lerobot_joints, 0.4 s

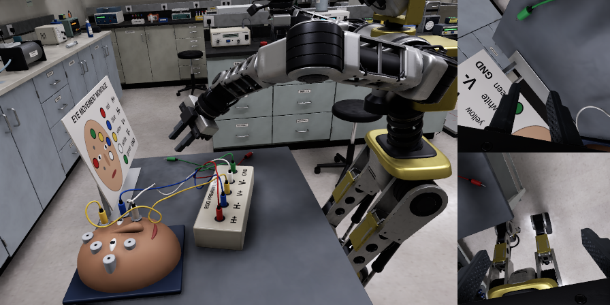R joints 104 38 -66 118 -63 113 -92, 315 -130 277, 0 0 -100, 0 -100 0, 110. L joints 110 29 -124 96 -122 47 -51, 606 128 115, 69 -6 -72, -47 72 -51, 32. Torso joints 404. Base. Camera 407 880 487, 7 -88 -48, -100 -6 -5
{"right_j1.pos": 104.2, "right_j2.pos": 38.1, "right_j3.pos": -65.7, "right_j4.pos": 117.5, "right_j5.pos": -63.0, "right_j6.pos": 112.6, "right_j7.pos": -92.5, "right_grip.pos": 100, "left_j1.pos": 110.4, "left_j2.pos": 29.1, "left_j3.pos": -124.4, "left_j4.pos": 95.9, "left_j5.pos": -122.3, "left_j6.pos": 47.0, "left_j7.pos": -51.1, "left_grip.pos": 30, "t1.pos": 404.4, "forward.pos": 0.0, "left.pos": 0.0, "turn_left.pos": 0.0}

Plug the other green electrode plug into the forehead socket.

{"right_j1.pos": 104.2, "right_j2.pos": 38.1, "right_j3.pos": -65.7, "right_j4.pos": 117.6, "right_j5.pos": -63.0, "right_j6.pos": 112.6, "right_j7.pos": -92.5, "right_grip.pos": 100, "left_j1.pos": 107.6, "left_j2.pos": 18.0, "left_j3.pos": -125.3, "left_j4.pos": 88.7, "left_j5.pos": -118.0, "left_j6.pos": 44.8, "left_j7.pos": -81.3, "left_grip.pos": 30, "t1.pos": 404.8, "forward.pos": 0.0, "left.pos": 0.0, "turn_left.pos": 0.0}
